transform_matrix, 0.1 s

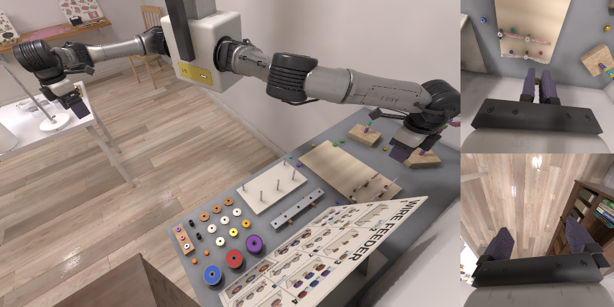R 559 -81 1087, 0 0 -100, 0 100 0, 94. L 103 818 967, 0 1 -100, -95 32 0, 12. Base. Camera 693 727 1450, -50 -48 -72, -61 79 -10
right matrix: -1.000 0.000 0.000 0.559 0.000 1.000 0.000 -0.081 0.000 0.000 -1.000 1.087; gripper: 0.094
left matrix: -0.322 -0.947 0.002 0.103 -0.947 0.322 0.007 0.818 -0.007 0.000 -1.000 0.967; gripper: 0.012
base: 0.000 0.000 0.000

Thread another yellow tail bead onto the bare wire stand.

right matrix: -1.000 -0.001 0.000 0.559 -0.001 1.000 0.000 -0.081 0.000 0.000 -1.000 1.087
left matrix: -0.322 -0.947 -0.002 0.062 -0.947 0.322 0.001 0.798 -0.001 0.002 -1.000 0.993; gripper: 0.008
